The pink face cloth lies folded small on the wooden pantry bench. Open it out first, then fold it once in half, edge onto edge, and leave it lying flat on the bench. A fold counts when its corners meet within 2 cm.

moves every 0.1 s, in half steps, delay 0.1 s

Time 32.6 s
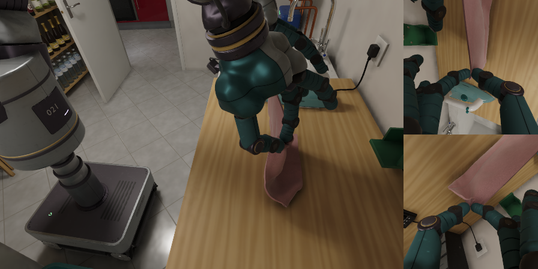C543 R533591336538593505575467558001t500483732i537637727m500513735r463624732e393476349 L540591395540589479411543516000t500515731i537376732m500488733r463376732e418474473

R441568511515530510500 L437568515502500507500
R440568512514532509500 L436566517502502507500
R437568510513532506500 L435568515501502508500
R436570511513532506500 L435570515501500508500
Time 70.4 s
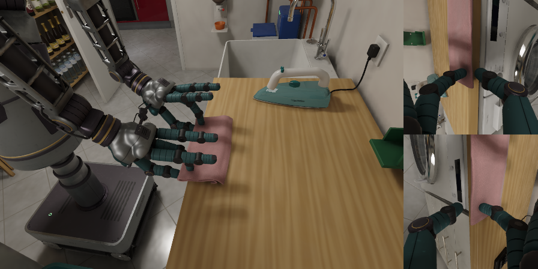C543 R471642361571570499570430486036t500467731i537659711m500532733r463658712e387474339 L482642417576554463446583511019t500524732i537336707m500478735r463336707e404487424

R504496501497500479500t500506500m500502501 L502492501502500513500t500496499i500501501m500507498r500501501
R506490502t500501500i500500499m500496500r500505495 L502490501503500515500t500498500i500500499m500501500r500500499
R504486501502500501500t500501500i500501499m500499500r500507494 L500488503504500517500t500497499i500501500m500506498r500501500
R504484501502500510500t500504500i500501499m500496500r500507494 L500486503504500519500t500487495i500503503m500521492r500506506
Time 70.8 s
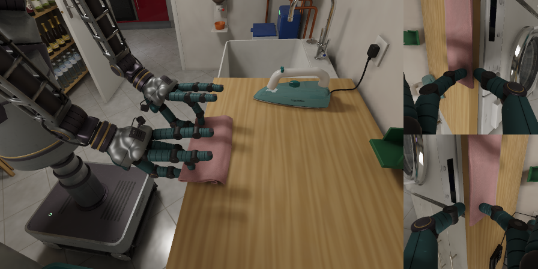C543 R472642361576564498564424486032t500471732i537663708m500531734r463658712e388478337 L482641417570561464438578512015t500522732i537341711m500478735r463337707e403480429

R503482500502500513500m500496500 L502484501504500519500t500477490i500504504m500536483r500507506
R502484501502500513500 L503486503504502517500t500475488i500507506m500538480r500510508
R502488501501500508500t500504500m500496500 L500490503504502511500t500477489i500510507r500513510
Rt500504500m500496500 Li500510507r500507505
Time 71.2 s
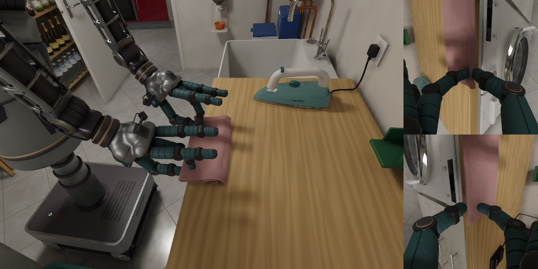C543 R473639361571570500569429485024t500476731i537664706m500528734r463664707e385472339 L483639417563570466430570515001t500516729i537349718m500486732r463353721e402471435

R499494502m500496500 Li500509506m500535482r500503502
Rt500504500m500496500 Li500511507
Rt500504500m500496500 L499494502i500510506r500498499
R497494503m500496500 L499492502i500508504
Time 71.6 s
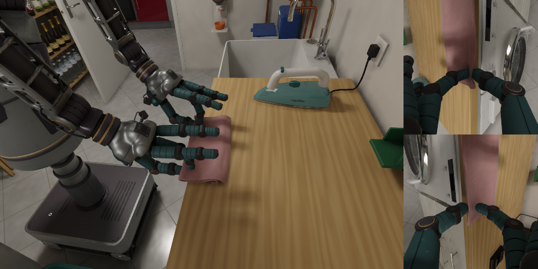C543 R473639361571570499570430485014t500480731i537664706m500523734r463664707e385472339 L483639417563570466430570515001t500516729i537362726m500486732r463361726e402470435

R500476503t500504500m500496500 L502476501i500506503
R503454503t500504500m500496500 L503456503i500506503r500499499e486470514
R507434501m500496500 L507436501i500506503e478454520
R511428499t500504500m500496500 L511430499r500501500e477448527
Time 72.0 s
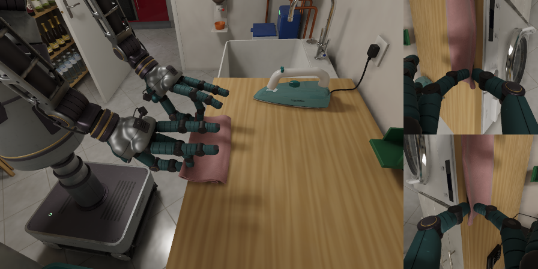C543 R474632361571570499569430485006t500484731i537664706m500518734r463664707e381465340 L484632417563570466430570515001t500516729i537370730m500486732r463358724e398464438

R527422496500500503500t500504500m500496500 L528424495500500503500i500504501r500504502e479444543
R543420492500500506500t500504500m500495500 L545420491500500506500i500503501r500506503
R560416491502500507500t500505500m500494500 L560416491500500506500i500503501r500507504
R566416490502500507500t500501499m500498499 L567416489500500506500r500507503
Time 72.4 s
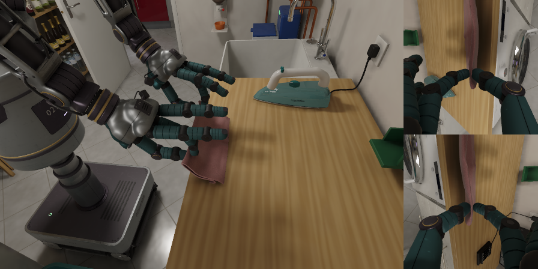C543 R482617359569572500572432485004t500485733i537664706m500517736r463664707e374454344 L492617415561572466428568515001t500516729i537374732m500486732r463364727e394452448

R573422488500500506500t500506498i500498502m500492497r500499501 L573422488500500506500r500506503
R580430483500500506500t500510496i500490508m500486494r500494505 L581430485500500506500r500505502
R588446483500500506500t500512495i500490508m500483493r500488510 L590444487500500506500r500505502
R595456481i500490508r500489509 L597456485r500505502
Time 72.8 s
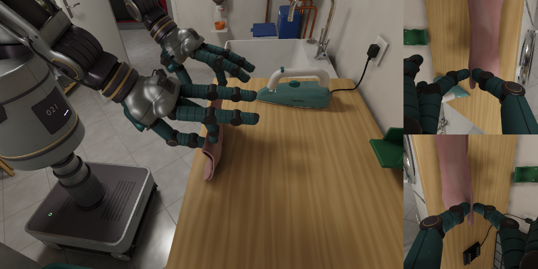C543 R498603356565576501575436484003t500486733i537656713m500517735r463658712e373449351 L508604411557576468425564516001t500516729i537375732m500486732r463372731e396448463

R599470482499500502500i500490507r500490508 L601470483499500502500r500504502
R599480479i500490507r500490507 L601478480499500502500
R601486480500502500500i500489507r500489507 L601484480
R596488479500502500500i500489507r500490507 L598488481497502500500r500501500
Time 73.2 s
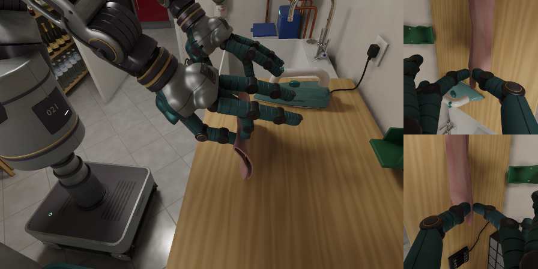C543 R519599352562578502578439484002t500486733i537645721m500516735r463644722e381456356 L529599407554578469422561517001t500516729i537375732m500487732r463375732e407457475

R585488483i500489506r500489506 L585490483496502499500
R567490486i500489506 L567490489496500499500
R536492491498502496500i500489506r500496502 L535494493
R511494496i500490505r500494503 L511494496
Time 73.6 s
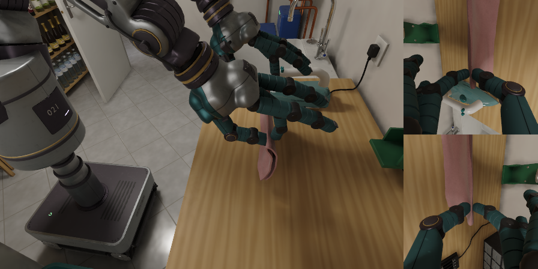C543 R534598349561580502579441483002t500486733i537631729m500516735r463634728e389463359 L543598405553579469421559517001t500516729i537375732m500487732r463376732e416469482

Rr500494503
R494498500498500496500r500495502
Rr500496501 L496500499
Rr500496501
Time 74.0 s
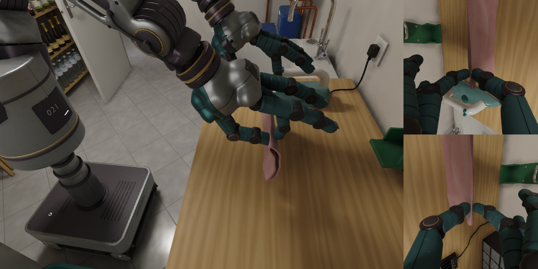C543 R533598349562579501578439484002t500486733i537625732m500516735r463627731e389463358 L543598405554578468422561516001t500516729i537375732m500487732r463376732e416469482

R500498500 L497500500
R498498499 L496498499
hold
hold
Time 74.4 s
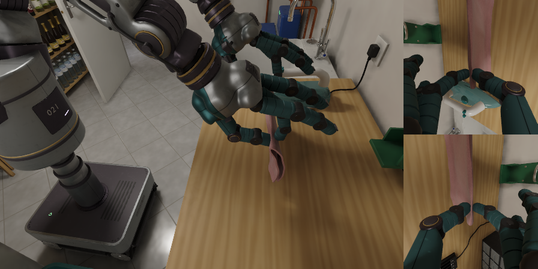C543 R534598348562578501578439484002t500486733i537625732m500516735r463624732e389464358 L543599404554578468422561516001t500516729i537375732m500487732r463376732e416469481

hold
hold
hold
hold
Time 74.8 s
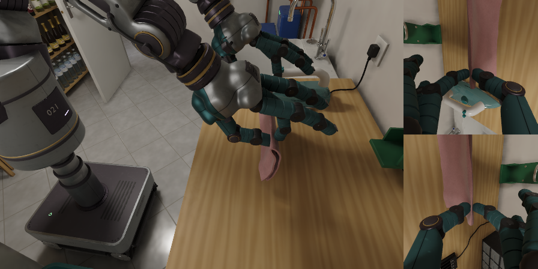C543 R534598348562578501577439484002t500486733i537625732m500516735r463624732e389464358 L543599404554578468422561516001t500516729i537375732m500487732r463376732e416469481

hold
hold
hold
hold
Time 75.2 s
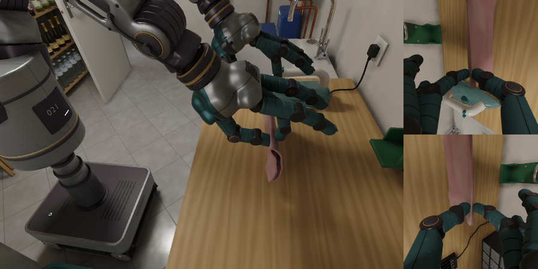C543 R534598348562578501577439484002t500486733i537625732m500516735r463624732e389464358 L543599404554578468422561516001t500516729i537375732m500487732r463376732e416469481

hold
hold
hold
hold
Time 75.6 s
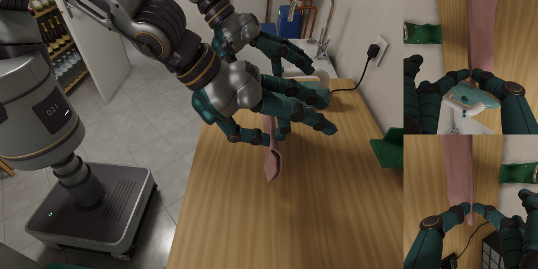C543 R534598348562578501578439484002t500486733i537625732m500516735r463624732e389464358 L543599404554578468422561516001t500516729i537375732m500487732r463376732e416469481

hold
hold
hold
hold
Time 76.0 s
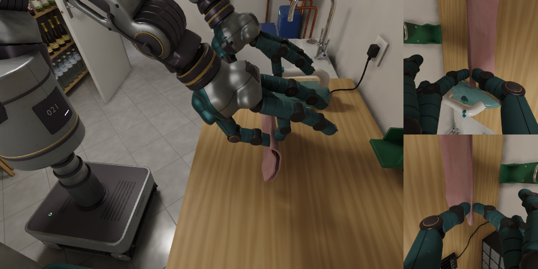C543 R534598348562578501578439484002t500486733i537625732m500516735r463624732e389464358 L543599404554578468422561516001t500516729i537375732m500487732r463376732e416469481

hold
hold
hold
hold
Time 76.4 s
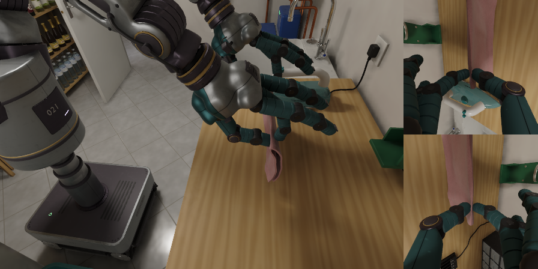C543 R534598348562578501578439484002t500486733i537625732m500516735r463624732e389464358 L543599404554578468422561516001t500516729i537375732m500487732r463376732e416469481

hold
hold
hold
hold
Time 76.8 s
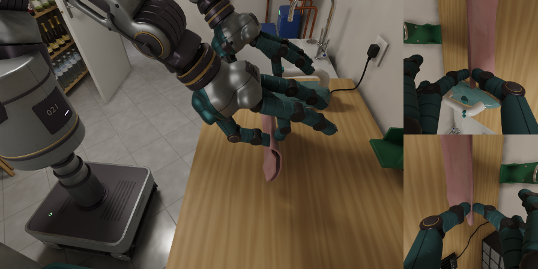C543 R534598348562578501578439484002t500486733i537625732m500516735r463624732e389464358 L543599404554578468422561516001t500516729i537375732m500487732r463376732e416469481

hold
hold
hold
hold
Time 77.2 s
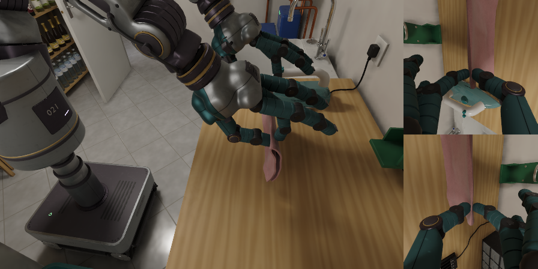C543 R534598348562578501578439484002t500486732i537625732m500516735r463624732e389464358 L543599404554578468422561516001t500516729i537375732m500487732r463376732e416469481

hold
hold
hold
hold
hold
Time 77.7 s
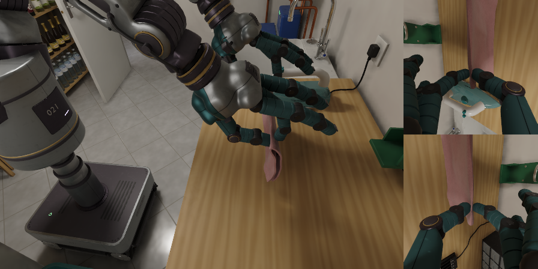C543 R534598348562578501578439484002t500486732i537625732m500516735r463624732e389464358 L543599404554578468422561516001t500516729i537375732m500487732r463376732e416469481

hold
hold
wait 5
R502510501 L502512501
R506524500 L504526501
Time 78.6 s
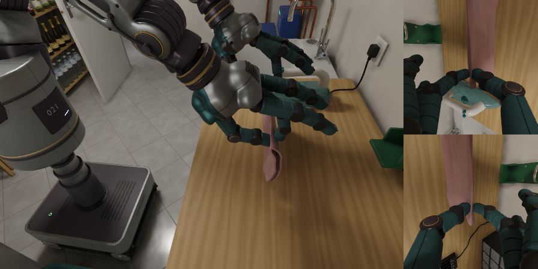C543 R534599348562578501577439484002t500486732i537625732m500516735r463624732e389464358 L543599404554578468422561516001t500516729i537375732m500487732r463376732e416469481

R506534500 L506536500
R498530499 L500530500
R465524507500500497500 L466524506500500497500
R429520516500500494500 L429520513498500496500
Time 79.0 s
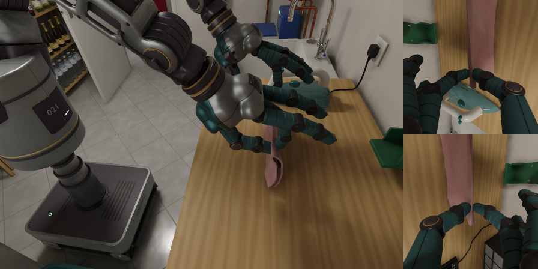C543 R533607348562579501578439484002t500486732i537625732m500516735r463624732e391468356 L543607404554578468422561516001t500516729i537375732m500487732r463376732e418472479

R400518523500500494500 L395520519498500493500
R388524523500500494500 L387524522
R397542523500500497500 L394544520500500497500e460474411
R407564521500500497500 L406566518501500498500e473500409
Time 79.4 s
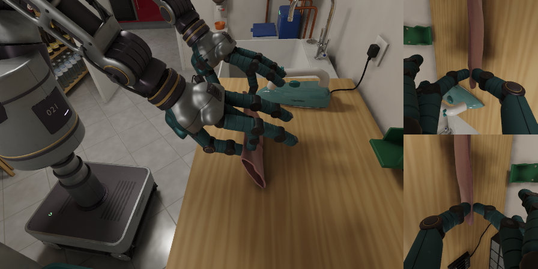C543 R512612352566575500574434484002t500486732i537625732m500516735r463625732e383461350 L522612408558574466426565514001t500516729i537376732m500487732r463376732e407460465

R421576519 L415580517503500500500
R426580519500498500500 L423580516504498498500
R437568515500498497500e512546458 L434572513503500497500
R447560513e512548461 L447562510
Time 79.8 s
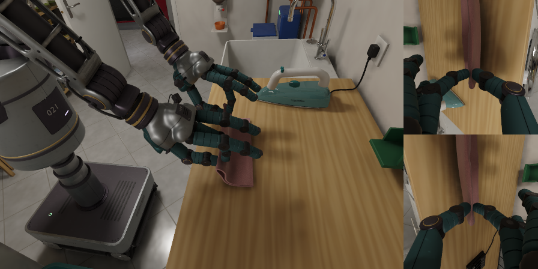C543 R498627356568573500572432485002t500486732i537624732m500516735r463624732e384466343 L507627411560572466428567515001t500516729i537376732m500487732r463376732e405465448

R464544509e512538473 L464546509
R477530509e510526488 L476532506502498501500
R489512504 L488514505
R495502503
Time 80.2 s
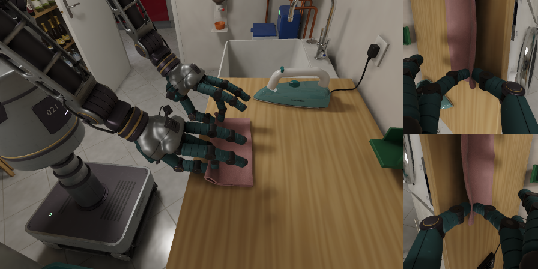C543 R492635357569573500572432485002t500486732i537624732m500516735r463624732e385471340 L502635413561572466428568514001t500516729i537376732m500487732r463376732e405470443

R499496502500500500500
hold
hold
hold
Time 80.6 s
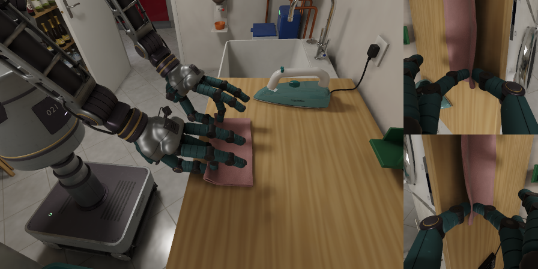C543 R492635357569573500572432485002t500486732i537624732m500516735r463625732e385471340 L502635413560572467428567515001t500516729i537376732m500487732r463376732e405469443

hold
R497494503 L497496503
R498494506 L498494506
hold
hold
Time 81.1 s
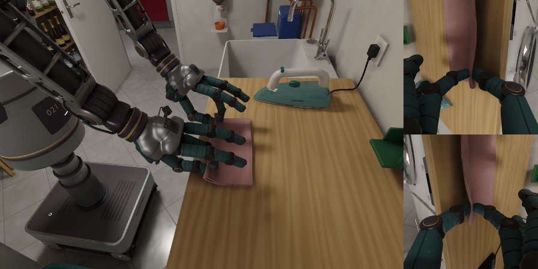C543 R492634357569573500572432485002t500486732i537624732m500516735r463625732e385471340 L502635413560572467428567515001t500516729i537376732m500487732r463376732e405469443

R499496502 L499496502
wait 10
Rt500507497i500509496m500487495r500509496 Lt500483493i500491496m500527487r500491496
Rt500499499i500525486m500495498r500526486 Lt500495498i500475486m500510496r500478488
Rt500493499i500529482m500501499r500528483 Lt500504502i500471482m500497502r500466479
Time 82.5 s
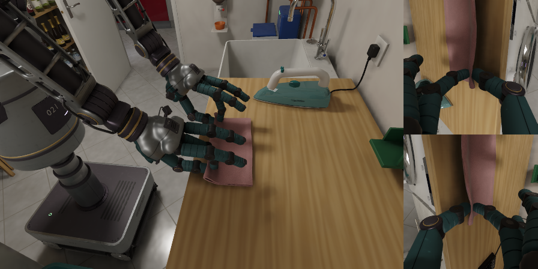C543 R492634357569573500572432485003t500486732i537630730m500517735r463630730e385471340 L502634413560572467427567515001t500516730i537370730m500486732r463371730e405469443

Rt500493499i500526482m500502499r500529480 Lt500506502i500474482m500495502
Rt500493500i500517487m500503500 Lt500506502i500482486m500494502r500482486
Ri500511492m500502500 Lm500496502r500492493
Li500495496m500499501
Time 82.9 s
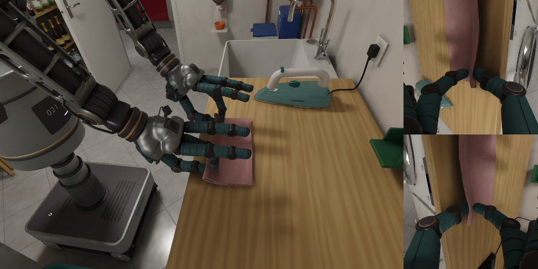C543 R492634357569573500572432485011t500480731i537661709m500518734r463663708e385471340 L502634413561572467428567515011t500520731i537339709m500481734r463339709e405469443

Rt500494501m500503500r500502498 L497498503t500507501m500498500r500498498
R497496503t500492501m500504500 Lt500509502m500497500
R496494502m500502500 L495496503t500508502m500499500
R492492504t500487501m500506500r500503497 L492494504t500514502m500494500
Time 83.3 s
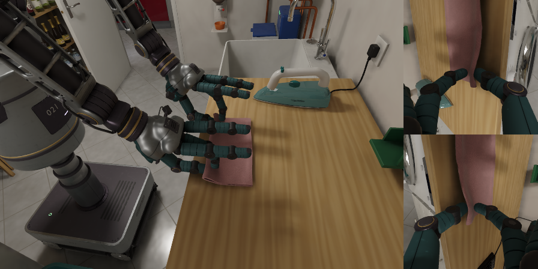C543 R492634357569573500572432485017t500477731i537664707m500522734r463662709e385471340 L502634413561572467428568515015t500522731i537336706m500478735r463336707e405469443

R490492505t500490501m500503500 L490492505t500511502m500498500
R488488505t500485501m500508500 L489488504t500516502m500493500
R486486504t500489501m500503500r500504496 L486486504t500512502m500498500
R485482506t500484501m500508500 L483484504t500516502m500493500
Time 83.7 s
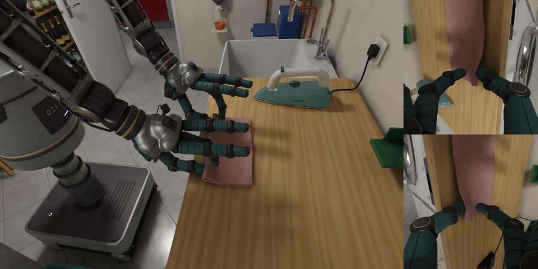C543 R491632357569573500572432485032t500468731i537664707m500527734r463661710e383469340 L501632413561572467428568515029t500531732i537336707m500474735r463336707e403466444

R485480506t500488501m500504500 L482482506t500511501m500497500
R485480506t500486501m500509500r500505495 L485482506t500514500m500492500
R485482506t500490500m500509500 L486482504t500516499m500489500
Rt500499500 L492486504t500504499
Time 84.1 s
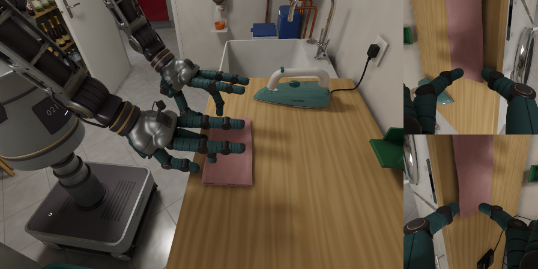C543 R488629358569573500572432485054t500453732i537664707m500535734r463661710e381465340 L497629414560572467428567515050t500545733i537336707m500467735r463336706e401463444

R496492502t500504500 Lt500497500
Rt500506500 Lt500493500
hold
R497494503 L496494502
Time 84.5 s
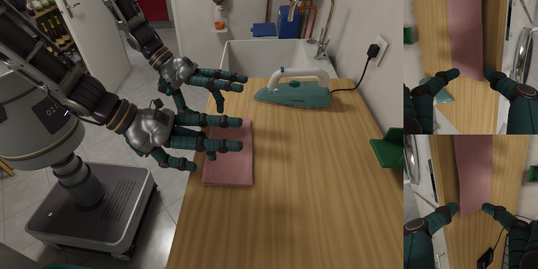C543 R487628358569573500572432485058t500455732i537664707m500541735r463661710e381465340 L497628414560572467428567515058t500545732i537336707m500459735r463336706e401462445

R493474505502500504500 L492476504500500503500
R490452505502500510500t500501500 L489454504501500508500
R490430502502500513500 L492430506502500513500
R494424498503500515500 L498422512504502517500
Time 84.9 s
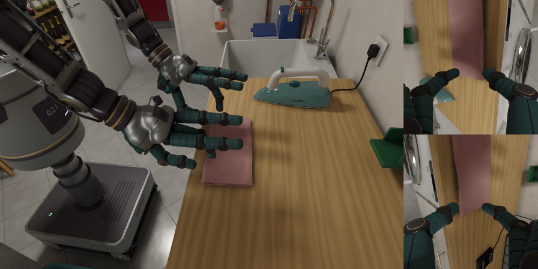C543 R486623358566575501574435484056t500456732i537664707m500541735r463661710e376457343 L496623414558574467425565515057t500544732i537336707m500459735r463336706e398455451

R505432488501500517500 L508430512503502518500e500456605
R517444483503500518500 L524446515503500518500e517478614
R522454480503500518500 L530456515503500515500e532498629
R522456480503500515500 L534454516503500515500e537510642
